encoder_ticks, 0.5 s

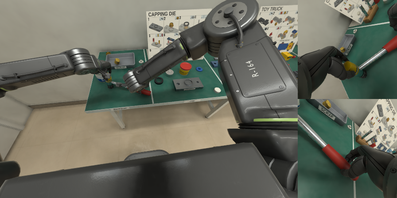R joints 109 8 -125 109 64 -74 128, 484 -11 28, 1 0 -100, 94 -34 0, 22, tips 12 21 104, 19 56 105, 5 55 105, -8 35 47, -18 35 43. L joints 97 50 -101 116 52 -63 54, 546 155 101, 13 14 -98, -94 35 -7, 17, tips 14 -18 105, 13 -57 106, 6 -38 53, -9 -36 47, -18 -35 43. Torso joints 575. Base. Camera 122 -8 482, 54 -7 -84, -13 -99 0
3289,2143,628,3293,2776,1207,3509,22,12,21,104,19,56,105,5,55,105,-8,35,47,-18,35,43,3148,2615,900,3367,2638,1328,2666,17,14,-18,105,13,-57,106,6,-38,53,-9,-36,47,-18,-35,43,575,0,0,2048

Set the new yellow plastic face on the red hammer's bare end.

3286,2142,626,3291,2774,1208,3509,7,15,39,99,19,47,102,5,48,102,-8,34,47,-18,35,42,3159,2640,896,3306,2833,1462,2309,2,14,-33,101,15,-42,101,6,-38,52,-9,-35,47,-18,-35,43,575,0,0,2048
